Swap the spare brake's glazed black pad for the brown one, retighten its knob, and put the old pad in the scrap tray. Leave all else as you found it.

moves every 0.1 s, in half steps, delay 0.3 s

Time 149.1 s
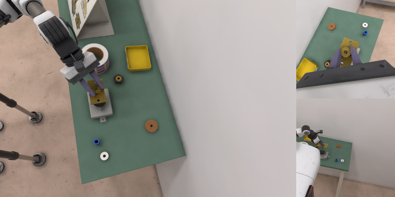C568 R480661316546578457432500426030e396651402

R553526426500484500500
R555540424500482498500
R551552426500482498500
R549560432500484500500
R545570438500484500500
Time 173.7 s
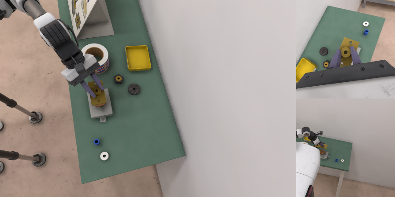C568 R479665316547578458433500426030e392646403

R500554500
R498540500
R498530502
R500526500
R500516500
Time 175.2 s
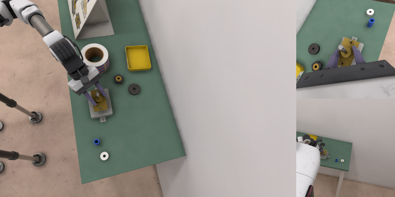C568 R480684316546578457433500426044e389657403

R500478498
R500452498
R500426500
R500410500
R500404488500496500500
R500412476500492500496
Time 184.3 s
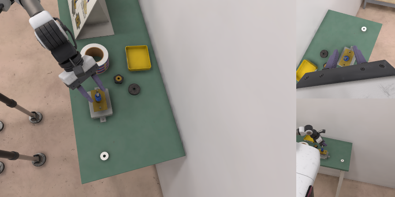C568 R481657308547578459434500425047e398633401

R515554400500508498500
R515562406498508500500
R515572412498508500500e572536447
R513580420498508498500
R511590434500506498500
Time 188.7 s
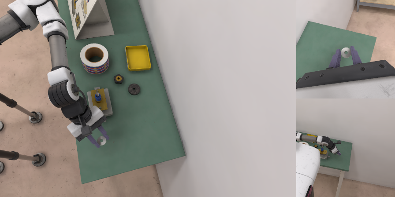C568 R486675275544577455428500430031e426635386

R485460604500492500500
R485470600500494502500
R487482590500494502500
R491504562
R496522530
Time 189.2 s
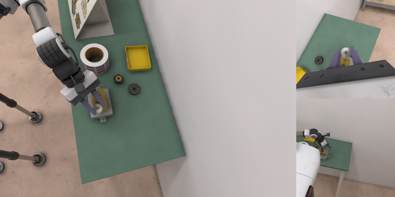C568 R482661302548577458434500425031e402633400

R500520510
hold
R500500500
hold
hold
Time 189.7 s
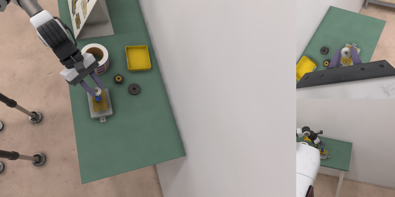C568 R480662316549577459436499423031e390637404

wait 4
R500502500
R500506500
R500512500
R500520500
R500530500
R500538500
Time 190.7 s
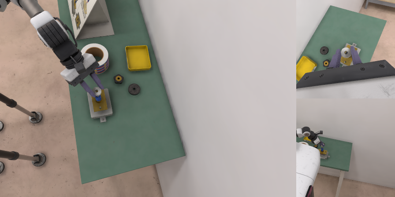C568 R480663316549577459436499423031e390638404

R498538500
R498530500
R500516502
R500506502
hold
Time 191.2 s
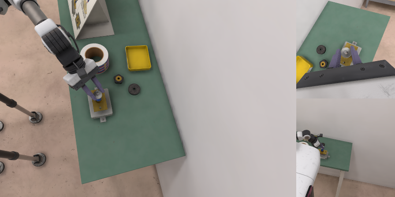C568 R480671316549577459436499423031e390642404

hold
R500502500500498500516
R500496500
R500478500500496504500
R502456504498492508500
R506446514492472524500
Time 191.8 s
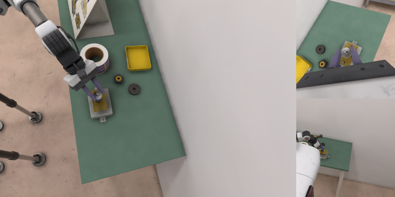C568 R480672316549577459436500423031e389643404

R512448524486448540516
R526470544484432550500
R535494560486424554500
R539520570490416554500
R539536568494412550500
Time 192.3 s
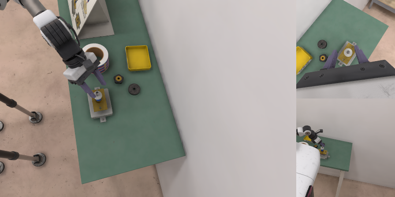C568 R480664318545581463449489414053e393632403

R535548564498410546500
R533556560502408542500
R530564556508406538500
R524568550512408534500
R518570538512424526500
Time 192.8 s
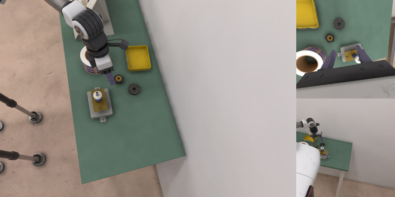C568 R491668335521596482539475411063e403618397

R512568524510444516500
R506562512508470508500
R502552504504490502500
R500530500
R500510500
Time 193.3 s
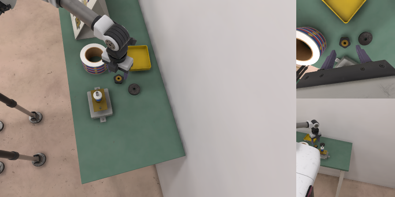C568 R496685347501600498592498461063e416615389

hold
R500502500
hold
hold
hold
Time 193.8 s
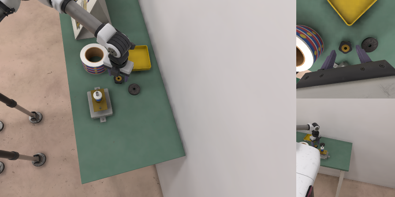C568 R497692348500600500594500465063e417618389

R500514500
R500530498
R500536498
R500530500
R500518500
hold
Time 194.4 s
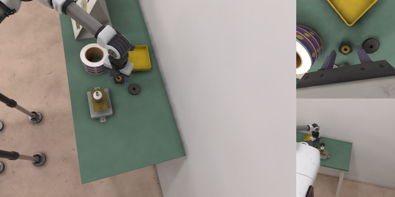C568 R497696347500600500594500465063e418619389

R500500500
R500500502500500500469
hold
R500500500
hold
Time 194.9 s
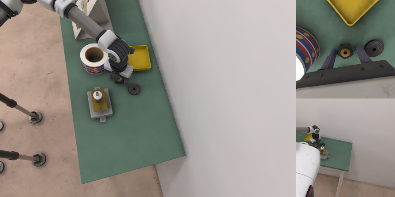C568 R497700347500600500594500465063e419621389

hold
hold
hold
hold
R500496500
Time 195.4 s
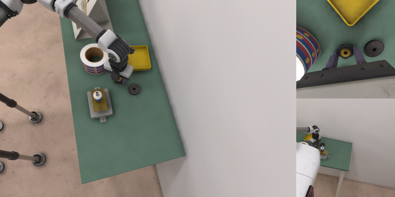C568 R497700347500600500594500465045e418621389

R500484500
R500468500
R500464500
R500468500
R500482500
R500494500
hold
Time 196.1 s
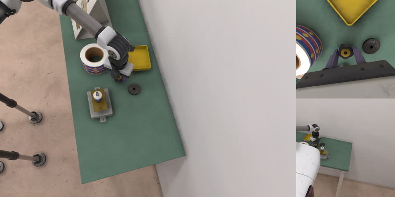C568 R497695347500600500594500465045e418619389

hold
R496478496500492500500
R494454490500482500500
R486432478500474500500e490466494
R478424464498468500500e490482500
R472422454500464500500e494496502
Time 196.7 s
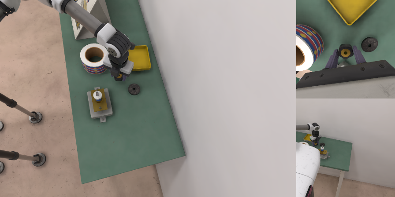C568 R496691347500600500594500467045e417617389

R468424448500464502500e500494498
R465428440500464502500e502480490
R463434436498464502500e506486490
R461442434500464500500e508484488
R461454434500466502500
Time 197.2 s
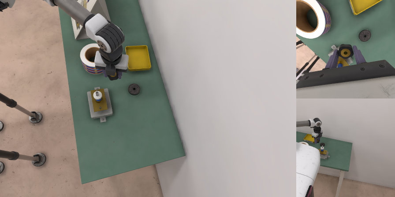C568 R491672337500600500600500495045e415612388

R465478440500474502500
R472502452498482500500
R484522472498490500500
R494530488
R498522498
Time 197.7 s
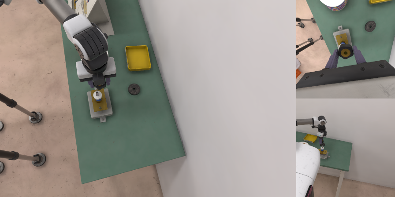C568 R481658322500600500597500524045e416605384

R500510500
hold
hold
hold
hold
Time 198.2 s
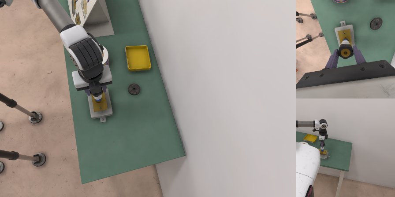C568 R478663317500600500596500530045e417606384

hold
R500502500
R498506500
R498512500
R500516500
hold
R500504500
hold
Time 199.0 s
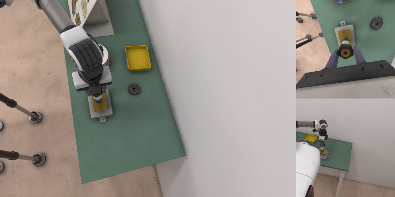C568 R478665317500600500596500530045e417607384

hold
R500508500
R500516500
R500518500
R500516500500508500500
R500510500500546500500
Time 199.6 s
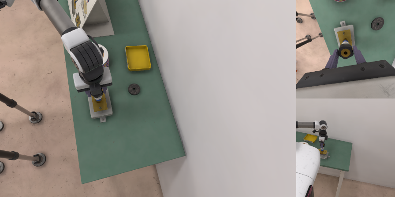C568 R478667317500600500596500530045e418608385

R500504500500588500500
R500502500500610500500e512542508
R500502500500614500500
R500502500500616498500
R500502500500616498500
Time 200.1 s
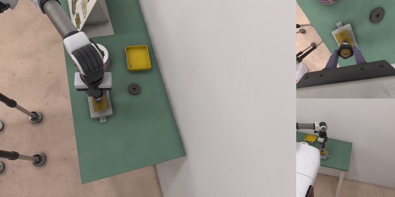C568 R478670317500600500600500498045e419612386

R500502500500616498500
R500502500500616498500
R500502500500616498500e508536504
R500502500500616498500
R500502500500616500500e502512502
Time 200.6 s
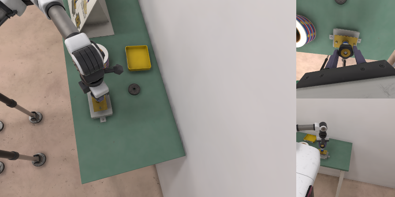C568 R478670317499600500549500413045e421621387

R500502500500614500500e498496500
R502502500500614500500
R502500500500614500500e502512502
R502500500498616500500e496492502
R500500500500616500500
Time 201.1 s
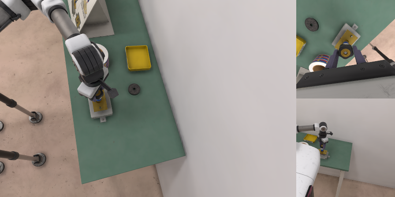C568 R478670317500600500448500414045e423625387

R500500498500614498500
R500500498498614500500e498496500
R500500498500614500500
R500500498500614498500
R500500498500614500500e500498500
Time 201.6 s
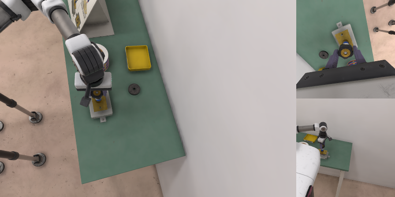C568 R478670317500600501400500492045e423627387

R500500498500616500500e496484500
R500500498498616500500
R500500498500608500500
R500500498500568500500
hold
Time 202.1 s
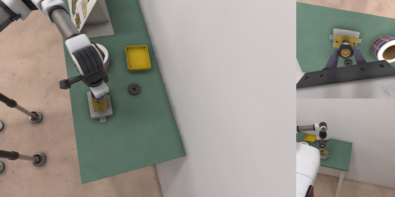C568 R478670317500600501443500582045e423625387

R500500500498504500500
hold
hold
R500500498500500500515
R500500498500500500510
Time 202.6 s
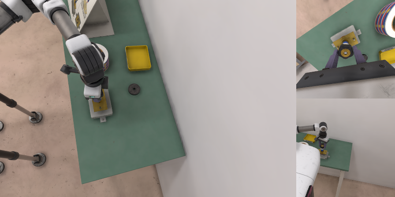C568 R478670317500600500501500600045e424628387

hold
hold
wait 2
R500500502498492500500
R500500502500452500500
R500500500500410500500
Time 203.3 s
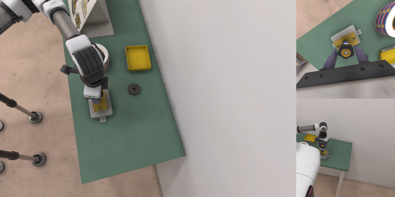C568 R478670317500600500501500600055e424628387

R500498498500390500500
R498498500498386500500
R500500502500386500500
R500500500500386500500
R500500500500386500500
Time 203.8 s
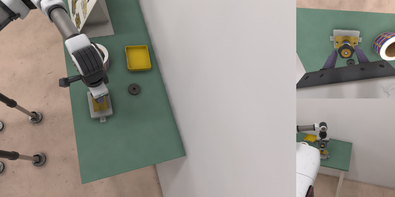C568 R478670317500600500450500587055e423624387

R500500500498386500500
R500500500498386500500
R500500500500386500500
R500500500500386502500e498490498
R500498500498386500500e498498500
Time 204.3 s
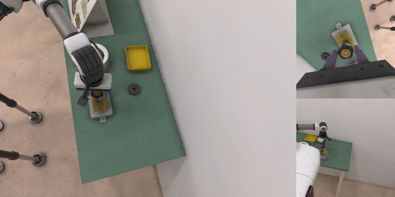C568 R478670317500600500401500490055e420616386

R500500500498386500500e500504502
R500500500500386500500e500500500
R500500500500386500500e500498498
R500500500500386500500e502506500
R500500500500386500500
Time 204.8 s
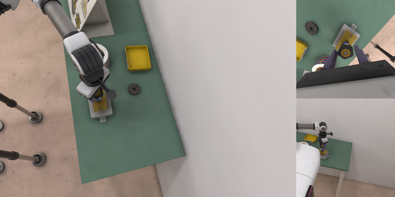C568 R478670317500600500459500409055e419612386

R500500500500386500500e500498500
R500500500500384500500e500502502
R500500500498386502500e500500500
R500500500500386502500e502504500
R500500500500386500500
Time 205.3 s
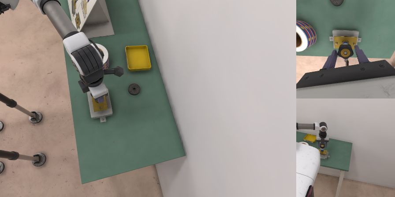C568 R478670317500600500559500419055e419611385

R500500500500386500500e492474494
R500498500500392500500
R500500500500432500500
R500500500500474500500
hold
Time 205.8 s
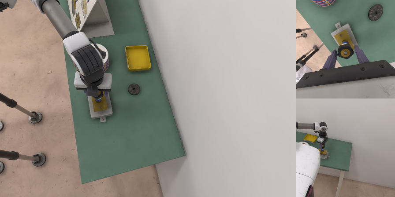C568 R478670317500600500600500500055e418609385

R500500500500500500477
hold
hold
hold
hold
hold
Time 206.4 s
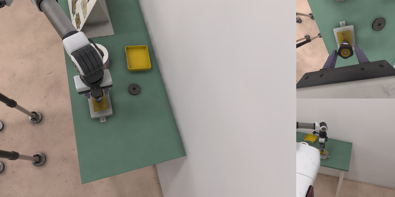C568 R478670317500600500595499530055e417606384

R500500500500508500500
R500500500500548500500
R500500500500590500500e510538512
R500500500500610500500
R500500500500612500500
